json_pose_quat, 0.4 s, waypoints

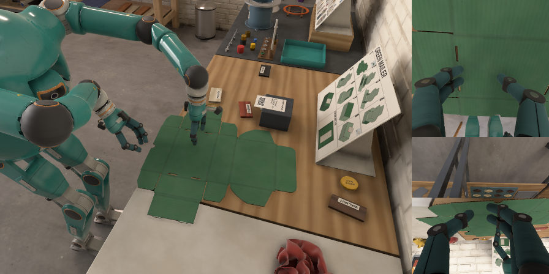R 431 -43 49, 57 0 -82, 0 100 0, 22, tips 0 -20 145, 12 19 147, -12 19 147. L 607 59 38, 0 0 -100, 0 -100 0, 59, tips 0 39 145, 12 -38 146, -12 -38 146. Base. Camera 775 -666 742, -13 71 -70, 98 20 1
{"right": {"position": [0.431, -0.043, 0.049], "rotation": [0.298, 0.002, 0.955, 0.000], "gripper": 0.022, "thumb": [0.000, -0.020, 0.145], "index": [0.012, 0.019, 0.147], "middle": [-0.012, 0.019, 0.147]}, "left": {"position": [0.607, 0.059, 0.038], "rotation": [0.000, 1.000, 0.000, 0.000], "gripper": 0.059, "thumb": [0.000, 0.039, 0.145], "index": [0.012, -0.038, 0.146], "middle": [-0.012, -0.038, 0.146]}, "base": [0.000, 0.000, 0.000]}

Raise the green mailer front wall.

{"right": {"position": [0.430, -0.042, 0.043], "rotation": [0.307, 0.002, 0.952, -0.002], "thumb": [0.000, -0.020, 0.146]}, "left": {"position": [0.608, 0.060, 0.036], "gripper": 0.060}}
